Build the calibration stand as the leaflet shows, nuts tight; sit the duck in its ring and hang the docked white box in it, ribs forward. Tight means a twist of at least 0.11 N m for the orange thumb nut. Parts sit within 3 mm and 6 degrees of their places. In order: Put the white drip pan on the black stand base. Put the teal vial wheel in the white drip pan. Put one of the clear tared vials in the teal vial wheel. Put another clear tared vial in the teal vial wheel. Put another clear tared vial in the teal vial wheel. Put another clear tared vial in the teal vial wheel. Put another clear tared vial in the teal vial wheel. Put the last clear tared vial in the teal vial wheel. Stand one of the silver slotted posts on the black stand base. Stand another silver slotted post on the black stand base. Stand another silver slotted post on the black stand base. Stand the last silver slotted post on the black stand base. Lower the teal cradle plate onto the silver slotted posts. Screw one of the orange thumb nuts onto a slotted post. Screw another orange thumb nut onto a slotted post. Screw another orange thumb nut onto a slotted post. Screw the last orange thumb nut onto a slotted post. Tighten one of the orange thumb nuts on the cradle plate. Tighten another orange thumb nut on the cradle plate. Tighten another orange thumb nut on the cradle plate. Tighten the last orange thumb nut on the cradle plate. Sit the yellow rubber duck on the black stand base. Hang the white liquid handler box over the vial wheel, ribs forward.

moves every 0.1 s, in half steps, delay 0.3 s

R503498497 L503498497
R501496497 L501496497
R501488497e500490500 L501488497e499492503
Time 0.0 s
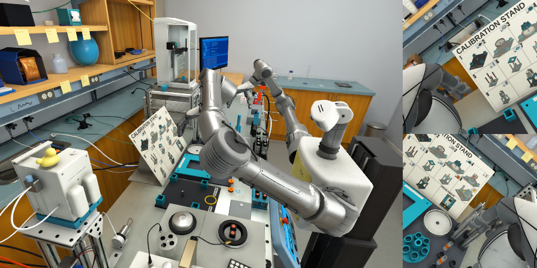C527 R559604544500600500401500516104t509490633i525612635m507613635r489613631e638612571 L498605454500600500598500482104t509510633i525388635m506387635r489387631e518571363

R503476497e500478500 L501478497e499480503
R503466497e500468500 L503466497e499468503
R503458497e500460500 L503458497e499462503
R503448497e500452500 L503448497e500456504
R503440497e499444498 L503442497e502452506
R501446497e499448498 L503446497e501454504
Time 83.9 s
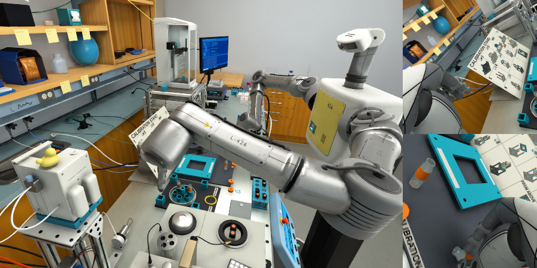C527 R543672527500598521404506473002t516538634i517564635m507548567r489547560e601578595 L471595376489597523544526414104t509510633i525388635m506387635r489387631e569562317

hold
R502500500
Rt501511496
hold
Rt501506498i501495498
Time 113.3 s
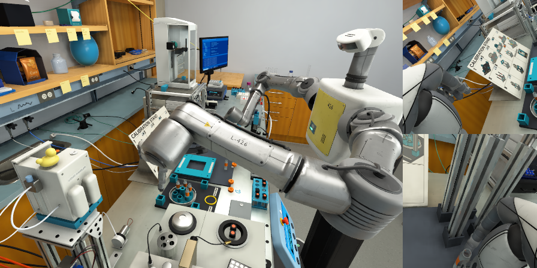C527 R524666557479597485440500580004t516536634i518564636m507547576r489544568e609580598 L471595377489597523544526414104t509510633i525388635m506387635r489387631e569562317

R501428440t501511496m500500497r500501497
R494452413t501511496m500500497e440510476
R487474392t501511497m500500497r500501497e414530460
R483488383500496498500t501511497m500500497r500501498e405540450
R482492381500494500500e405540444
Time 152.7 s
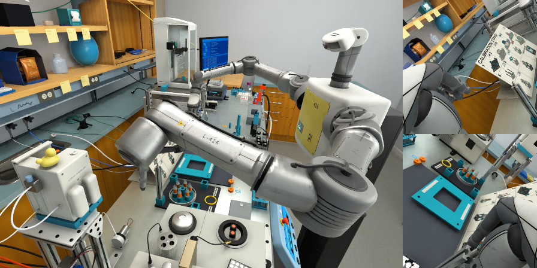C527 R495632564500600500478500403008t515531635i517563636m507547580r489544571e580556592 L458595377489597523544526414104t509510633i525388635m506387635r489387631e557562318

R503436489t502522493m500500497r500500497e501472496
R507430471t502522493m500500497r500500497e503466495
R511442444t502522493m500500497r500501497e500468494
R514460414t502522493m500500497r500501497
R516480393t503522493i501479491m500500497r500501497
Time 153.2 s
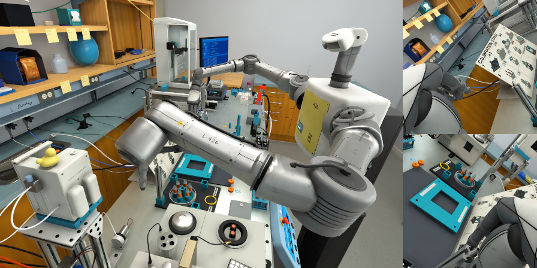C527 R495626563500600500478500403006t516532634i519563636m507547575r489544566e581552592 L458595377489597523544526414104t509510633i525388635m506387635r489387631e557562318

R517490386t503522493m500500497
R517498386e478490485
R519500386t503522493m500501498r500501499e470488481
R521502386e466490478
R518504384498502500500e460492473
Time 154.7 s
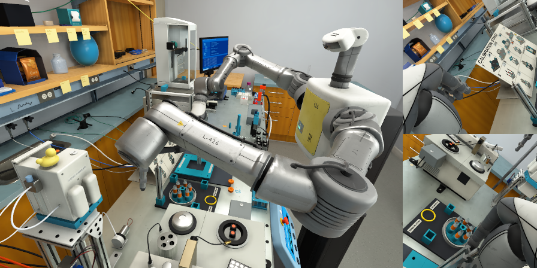C527 R502618482501600500476500403007t516532634i517562636m507548568r489546561e559539571 L458595377489597523544526414104t509510633i525388635m506387635r489387631e557562318

R489488389498502500500e448496410
R489488391e454498408
R493490390499502502500
R496494387
R497496389
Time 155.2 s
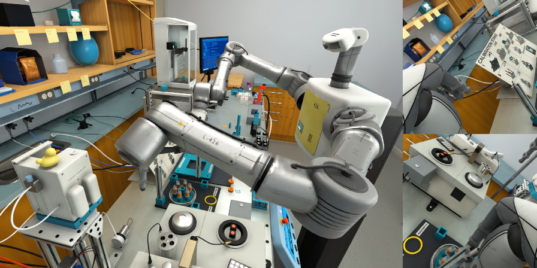C527 R501616453501600500476501403007t516532634i517562636m507548568r489546561e545535550 L458595377489597523544526414104t509510633i525388635m506387635r489387631e557562318

R494500394e471514400
R493512415t504523492r500501500e479516415
R496528443499502502500
R498532474
R500518494t504522493
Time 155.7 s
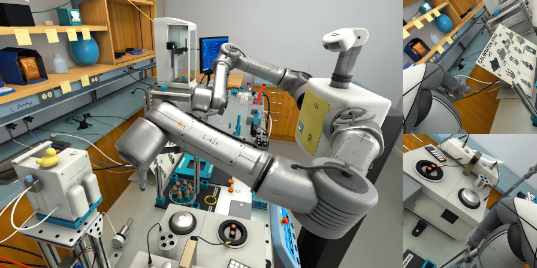C527 R499616424501600500475501403007t516532634i517562636m507548568r489546561e536535526 L458595377489597523544526414104t509510633i525388635m506387635r489387631e557562318

hold
hold
hold
hold
hold
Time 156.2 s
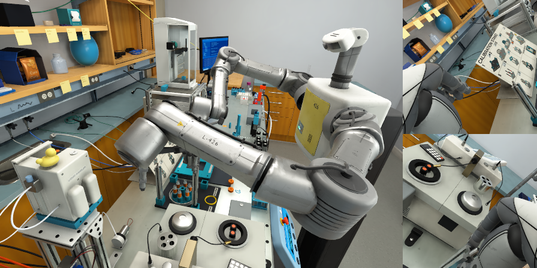C527 R498621416500600500474500403007t516532634i517563636m507548568r489547561e534538518 L458595377489597523544526414104t509510633i525388635m506387635r489387631e557562318

R501498504
hold
hold
hold
hold
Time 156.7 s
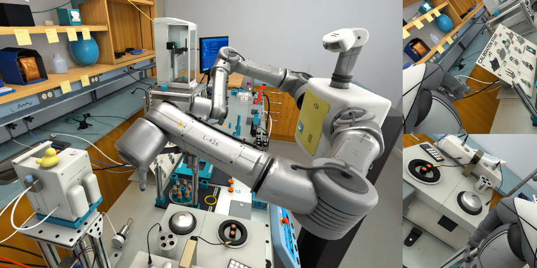C527 R498621416500600500474500403007t516532634i517563636m507548568r489547561e534539518 L458595377489597523544526414104t509510633i525388635m506387635r489387631e557562318

R504504501
R506508500
R507512502
R505510503500502500500
R505510503
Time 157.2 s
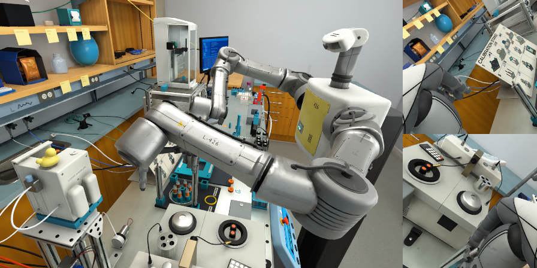C527 R498621416500600500474500403007t516532634i517563636m507548568r489547561e534539518 L458595377489597523544526414104t509510633i525388635m506387635r489387631e557562318

R505508503
R505506503
hold
hold
hold
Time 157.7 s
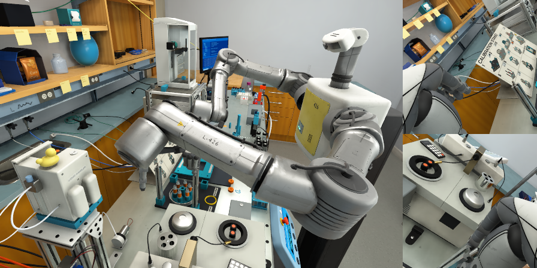C527 R498624416500600500474500404007t516532634i517563636m507548568r489547561e534541517 L458595377489597523544526414104t509510633i525388635m506387635r489387631e557562318

hold
hold
R505496503
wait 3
R503508503
R501516504
R500522502498500499500
R500520502
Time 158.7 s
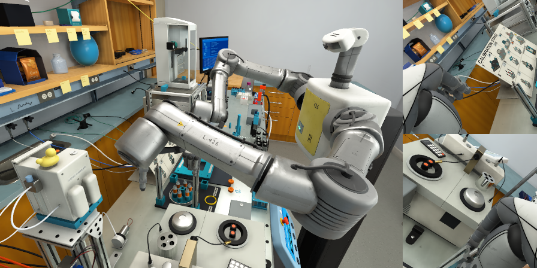C527 R498625416500600500474500404007t516532634i517563636m507548568r489547561e534541518 L458595377489597523544526414104t509510633i525388635m506387635r489387631e557562318

R502520501
R502518501
Rt504522492i503480492
R504504501
Re500498492
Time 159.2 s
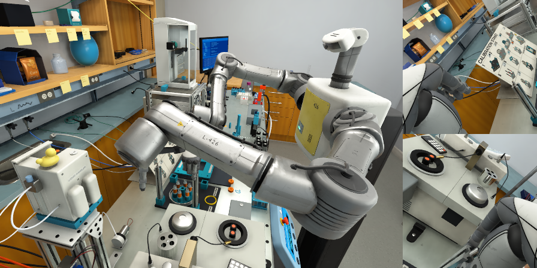C527 R498630416501600499474499404007t516532634i517563636m507548568r489547561e533545517 L458595377489597523544526414104t509510633i525388635m506387635r489387631e557562318

hold
hold
Rt503517495i503485494
Rt501506499i501495499
Rt500499500i499500500
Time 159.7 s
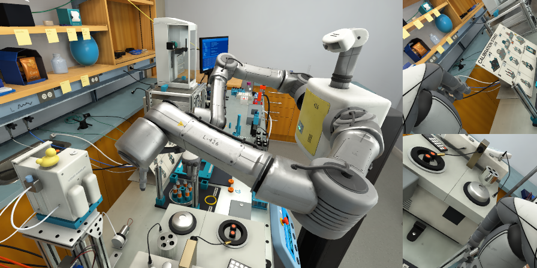C527 R498632416501600499474499404007t516533634i517563636m507548568r489547561e532546517 L459595377489597523544526414104t509510633i525388635m506387635r489387631e557562318

Ri499500500
Rt500499500i500500499
Ri500501500
Rt500498500i500503500
Rt499494500i499509500m500500502r500499503
Rt498491500i499512500m500500505r500499506
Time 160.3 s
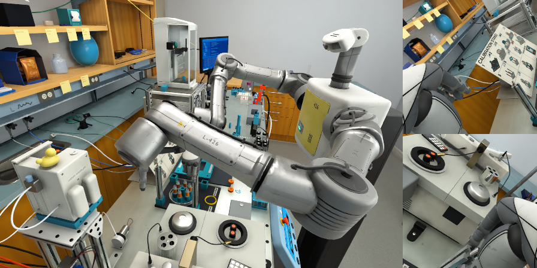C527 R498632416501600499474499404010t515530634i517565636m507548568r489547561e532546517 L458595377489597523544526414104t509510633i525388635m506387635r489387631e557562318

Rm500499504r500499506
Rt500498500m500499507r500499505
Rt500501500r500498504
Rt500502500i500500499m499501504r500498504
Rm499500502
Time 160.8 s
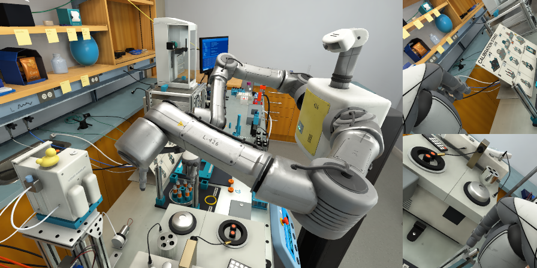C527 R498632416501600499474499404025t514522634i516577636m507547573r489545567e532546517 L458595377489597523544526414104t509510633i525388635m506387635r489387631e557562318

R503494503m500500502
R503472503m500500502
R503448505m500500502
R504430517
R505426538
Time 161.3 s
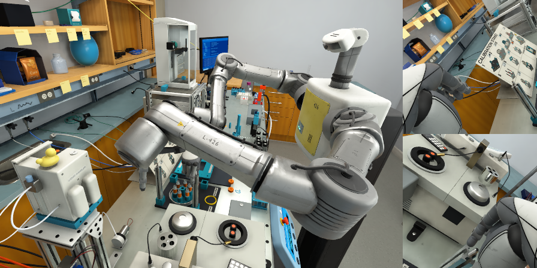C527 R498631416501600499473499404023t514523634i516578635m507547579r489543571e532545517 L458595377489597523544526414104t509510633i525388635m506387635r489387631e557562318

R507440570e519466561
R510464598e522480581
R514484614e527490592
R517498615e529502592
R519506615501498498500e533506591
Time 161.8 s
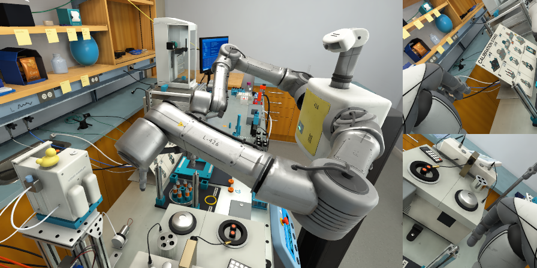C527 R498616425500600499474499404023t514523634i516578635m507547580r489543571e536536525 L459595377489597524544526414104t509510633i525388635m506387635r489387631e557562318

R519510615e537512590
R517510615e543514588
R515508618e546516585
R515506616e549518580
R515506616502498500500e552516576
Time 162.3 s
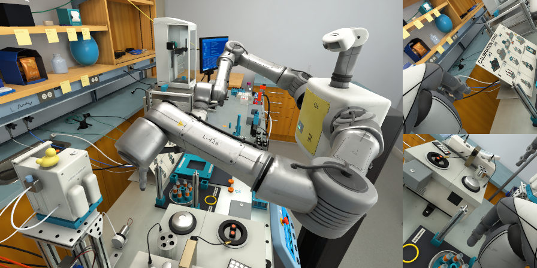C527 R502616454500600498474499403023t514523634i516578635m507547580r489543571e545534550 L458595377489597523544526414104t509510633i525388635m506387635r489387631e557562318

R514506614
R514504614
R515506616
R515504616e559516555
R512502614e557512547
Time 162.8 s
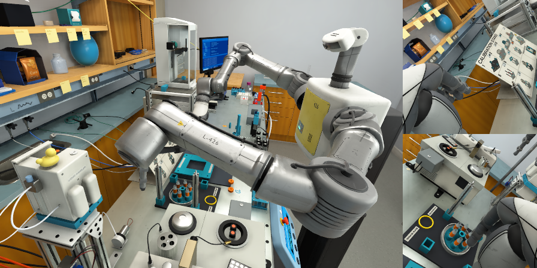C527 R505617483500600499475499403023t514523634i516578635m507547580r489543571e560537571 L458595377489597523544526414104t509510633i525388635m506387635r489387631e557562318

R510500615502498500500e554516542
R510502615e553516538
R511500619e554512534
R513498616e550508529
R515496616e545508524
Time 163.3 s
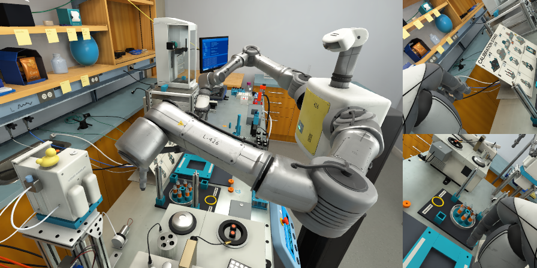C527 R507617512500600499476499403023t514523634i516578635m507547580r489543571e577541587 L459595377489597523544526414104t509510633i525388635m506387635r489387631e557562318

R513496616e540506519
R513496616
R512498614501498498500
R510500615
R510504615
